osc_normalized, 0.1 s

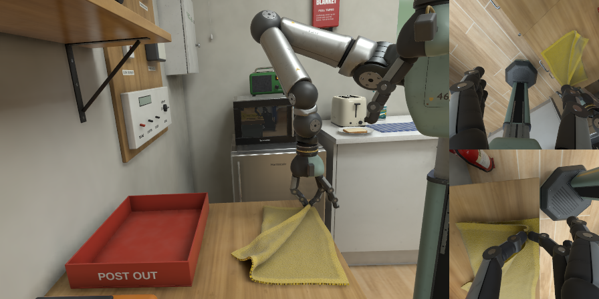R 300 -327 38, -1 -1 -100, -70 71 0, 0, tips 0 -4 145, 23 78 145, 0 14 146, -23 78 145. L 486 -16 336, 0 0 -100, 0 -100 0, 126, tips 0 76 145, 23 -74 147, 0 -74 147, -23 -74 147. Camera 970 87 414, -64 -73 -26, -74 67 -7

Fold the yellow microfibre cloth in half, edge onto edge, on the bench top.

[-0.019, 0.067, -0.030, 0.008, 0.011, 0.040, 1.00, 0.000, 0.000, 0.000, 0.000, 0.000, 0.000, 0.000, 0.000, 0.000, 0.000, 0.000, 0.000, 0.000, 0.000, 0.000, 0.000, 0.000, 0.000, -1.00, 0.000, 0.000, 0.000, 0.000, 0.000, 0.000, 0.000, 0.000, 0.000, 0.000, 0.000, 0.000]
